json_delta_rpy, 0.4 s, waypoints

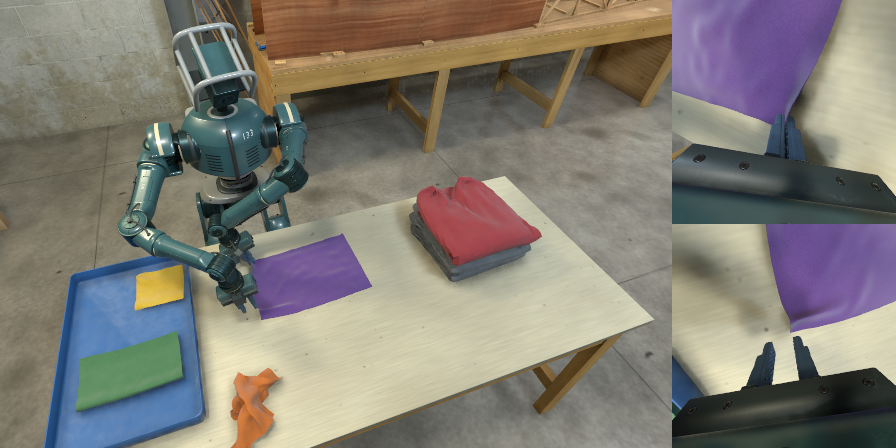R 553 -62 875, 1 21 -98, 1 98 21, 26. L 326 -21 824, 5 37 -93, 0 -93 -37, 2. Base. Camera 1320 -39 1938, -68 23 -70, 32 95 0

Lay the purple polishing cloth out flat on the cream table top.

{"right": {"position": {"x": 9.7, "y": 48.9, "z": -49.8}, "rotation": {"roll": -12.3, "pitch": 0.8, "yaw": 0.2}, "grip": 0.09}, "left": {"position": {"x": 0.4, "y": 0.1, "z": 0.0}, "grip": 0.01}, "base": {"forward": 0.0, "left": 0.3, "turn_left": 0.0}}
